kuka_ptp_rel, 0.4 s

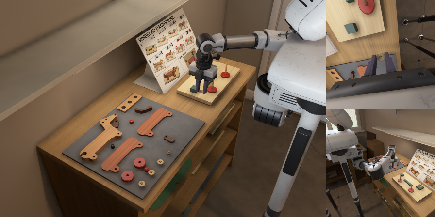R joints 89 101 -78 131 -74 91 -47, 566 -130 123, 0 1 -100, -100 1 0, 23. Torso joints 620. Base. Camera 88 900 956, 42 -64 -64, -84 -54 -1

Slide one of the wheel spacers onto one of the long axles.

PTP_REL {A1 5.96, A2 -1.18, A3 0.34, A4 -11.13, A5 -1.52, A6 3.87, A7 -16.73}
GRIP(12.7)
